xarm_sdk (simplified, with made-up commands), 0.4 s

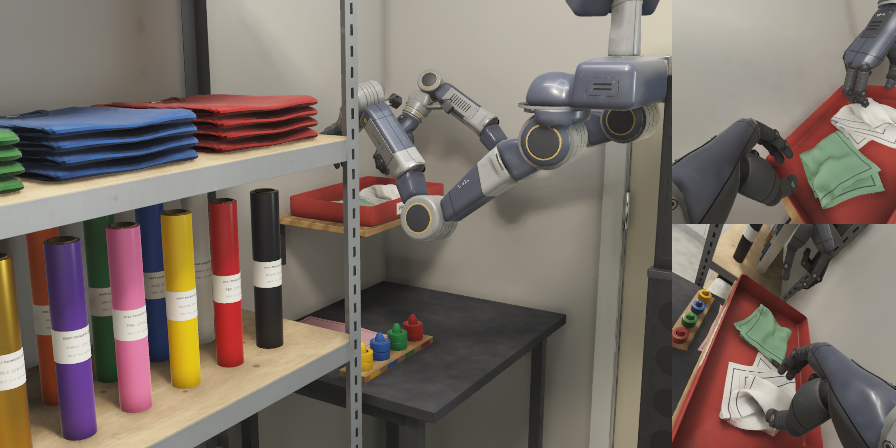R 660 -141 1145, 11 -3 -99, 33 94 0, 49, tips 15 15 125, 24 79 126, 6 79 126, -10 40 66, -21 39 60. L 650 92 1185, 17 -24 -96, -91 33 -24, 22, tips 15 -28 124, 24 -65 126, 6 -66 125, -10 -40 66, -21 -39 59. Base. Camera -527 1658 1490, 59 -77 -22, -79 -61 -2
right.set_servo_cartesian([660.1, -140.8, 1145.1, 179.8, 6.5, 160.4])
right.set_gripper_position(430)
right.move_thumb(15.0, 15.4, 124.7)
right.move_index(24.0, 78.8, 125.6)
right.move_middle(6.3, 79.1, 125.7)
right.move_ring(-9.9, 40.0, 66.5)
right.move_little(-21.1, 39.2, 59.6)
left.set_servo_cartesian([650.3, 91.7, 1184.6, -165.8, -9.6, -112.4])
left.set_gripper_position(198)
left.move_thumb(15.2, -28.1, 124.1)
left.move_index(23.6, -65.0, 125.7)
left.move_middle(6.3, -65.9, 125.4)
left.move_ring(-9.9, -40.0, 65.9)
left.move_little(-21.2, -38.7, 59.3)
base.move(0.0, 0.0, 0.0)

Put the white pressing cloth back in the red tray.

right.set_servo_cartesian([655.9, -144.2, 1123.0, 180.1, 4.1, 149.8])
right.set_gripper_position(518)
right.move_thumb(15.0, 10.0, 124.5)
right.move_index(23.9, 83.5, 125.3)
right.move_middle(6.3, 83.7, 125.5)
right.move_ring(-10.1, 40.7, 66.4)
right.move_little(-21.6, 39.0, 59.6)
left.set_servo_cartesian([650.1, 91.7, 1184.7, -165.7, -9.6, -112.4])
left.set_gripper_position(200)
left.move_thumb(15.3, -28.2, 124.2)
left.move_index(23.6, -64.9, 125.7)
left.move_middle(6.3, -66.6, 125.1)
left.move_ring(-9.9, -40.1, 66.2)
left.move_little(-21.0, -38.7, 59.4)
base.move(0.2, 0.0, 0.0)
